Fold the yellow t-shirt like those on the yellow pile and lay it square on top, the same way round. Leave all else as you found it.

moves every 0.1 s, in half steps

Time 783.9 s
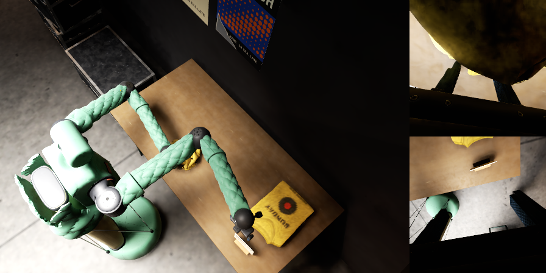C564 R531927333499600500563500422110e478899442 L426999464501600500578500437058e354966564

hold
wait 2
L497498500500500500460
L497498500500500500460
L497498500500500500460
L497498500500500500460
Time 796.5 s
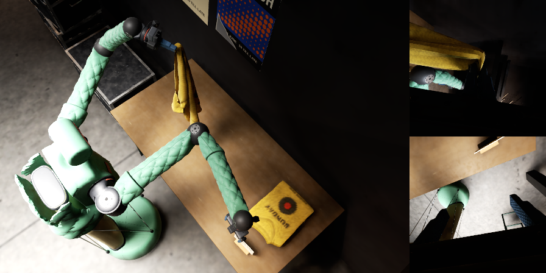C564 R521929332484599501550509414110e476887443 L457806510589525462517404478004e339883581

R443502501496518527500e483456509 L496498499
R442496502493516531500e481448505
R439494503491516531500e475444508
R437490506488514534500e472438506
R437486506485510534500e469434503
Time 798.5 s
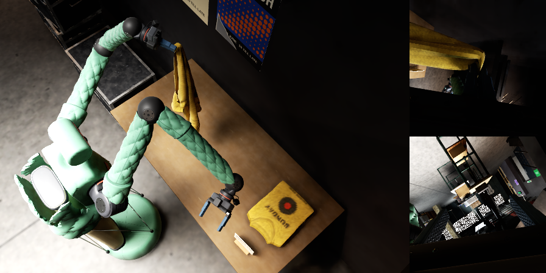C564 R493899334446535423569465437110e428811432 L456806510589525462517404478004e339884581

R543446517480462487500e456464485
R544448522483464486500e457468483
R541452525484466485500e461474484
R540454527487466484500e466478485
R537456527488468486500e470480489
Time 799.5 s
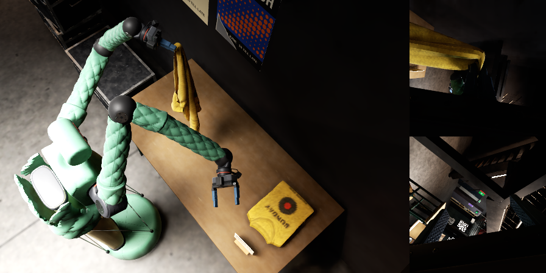C564 R512875349506517402576436493110e405795422 L456806510589525462517404478004e339884581

R510488510499490494500e503502502
R504492501e510506503
hold
hold
hold
hold
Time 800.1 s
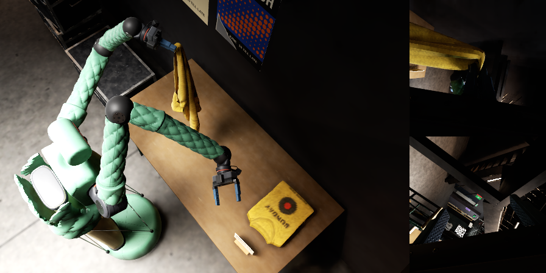C564 R514873350510516402575434497110e403794422 L456806510589525462517404478004e339884581

hold
R498498493
R497498490
R499498492
hold
hold
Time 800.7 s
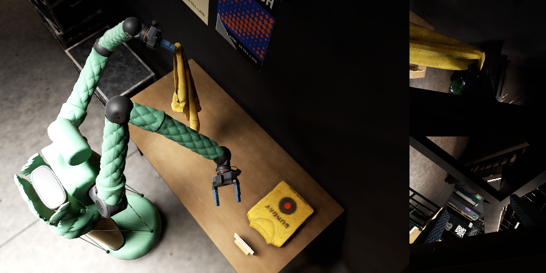C564 R514873350510516402575434497110e403794421 L456806510589525462517404478004e339884581

R511492483e525516517
R526482467e535520517
R543474450e548528526
R556468437e559538532
R561466433e566550545
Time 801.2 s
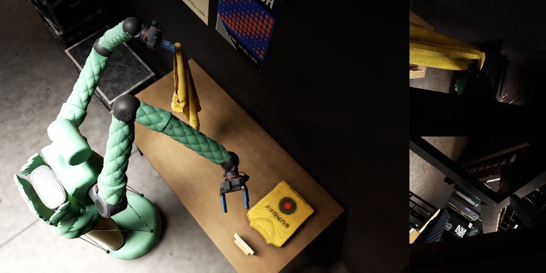C564 R522868341510516402575434497110e409798425 L456806510589525462517404478004e339884581

R561464431e571558546
R560464435
R558464437
R558462431e570520476
R556462430e572528483
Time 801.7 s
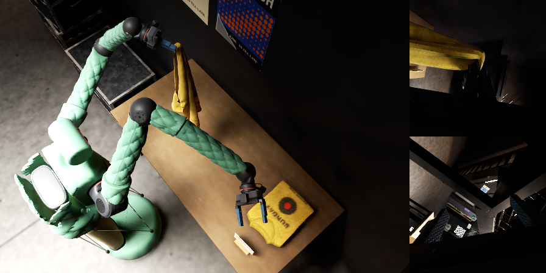C564 R540858322510517402575434496110e424805426 L456806510589525462517404478004e338884581

R558464434e571524475
R557466438e565514460
R548470446e555510460
R533480462e544512471
R516488480e528512487
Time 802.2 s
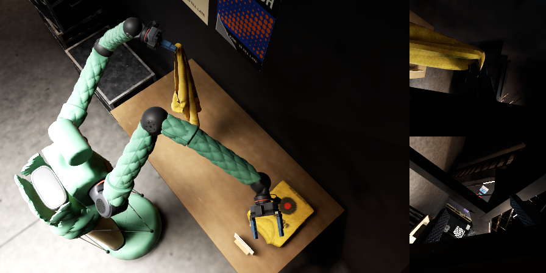C564 R552852310510517402575434496110e436806416 L457806510589525462517404478004e338884581

hold
hold
hold
hold
hold
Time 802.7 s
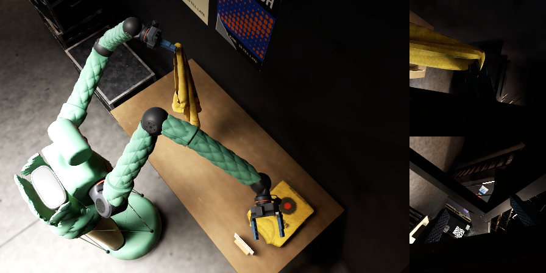C564 R553851309510516402575434497110e437806415 L457806510589525462517404478004e339884581

R497496500
hold
hold
hold
hold
hold
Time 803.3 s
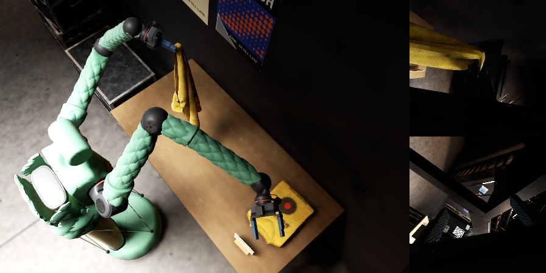C564 R553851309510516402575434497110e437806416 L457806510589525462517404478004e339884581

hold
hold
hold
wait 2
R496498499e523536539
Re535562569
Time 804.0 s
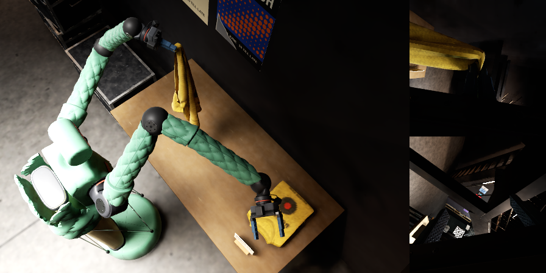C564 R552851309510517402575434497110e437808418 L457806510589525462517404478004e338884581

Re538576577
Re538578571
Re537578563
Re538578558
Re537580553
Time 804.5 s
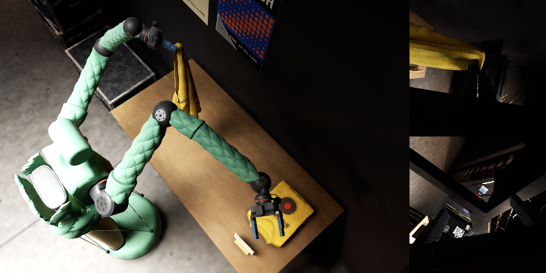C564 R553851310510516402575434497110e444826436 L457807510589525462517404478004e339884581

Re538580546
Re538580543
Re538582538
Re538582533
Re536582529
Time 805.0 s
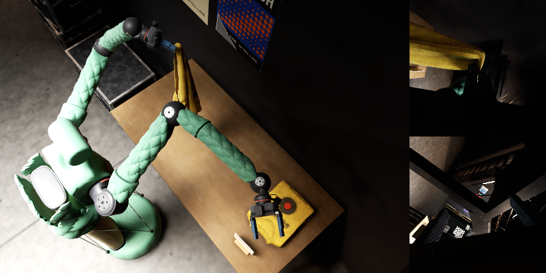C564 R552851310510516402575434497110e452843446 L456806510589525462517404478004e338884581

Re534580525
Re537584522
Re535582517
Re534582515
Re536588513
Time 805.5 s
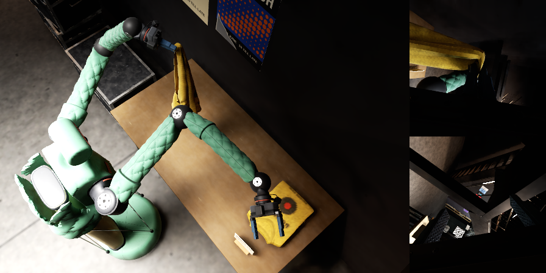C564 R552851310510516402575434497110e459861451 L457806510589525462517404478004e338884581

Re537590509
Re535590505
Re536590500
Re535594497
Re537596492
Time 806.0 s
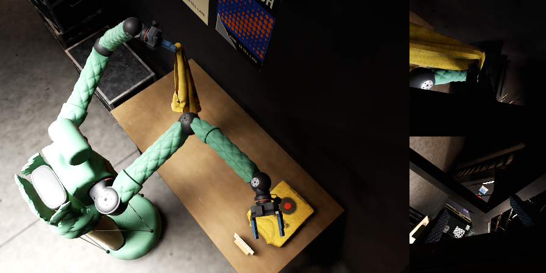C564 R553851310511516402575434497110e467880451 L457806510589525462517404478004e338883581

Re536596487
Re534596483
Re537600476
Re537602470
Re527576476
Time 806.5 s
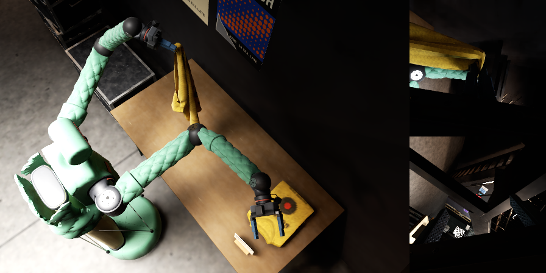C564 R552851310510516402575434497110e475901446 L457806510589525462517404478004e338883581

hold
hold
hold
hold
hold
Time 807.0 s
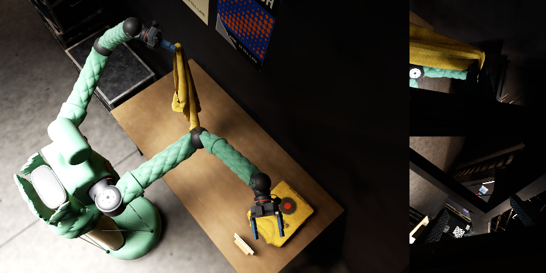C564 R552851310510516402575434497110e477905445 L456806510589525462517404478004e338883581

R498496499
hold
hold
Re510534490
Re520562475 Le508510499
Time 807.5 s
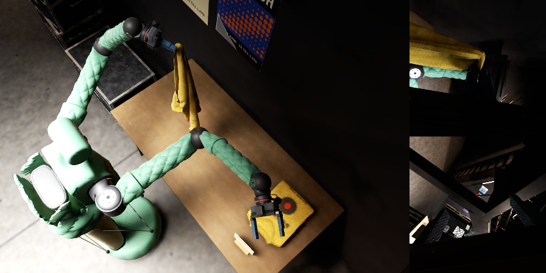C564 R552851310510516402575434497110e477906444 L457806510589525462517404478004e338883581

Re527582460
Re528586456 Le508514499
Re528584448
Re529588441
Re527578437
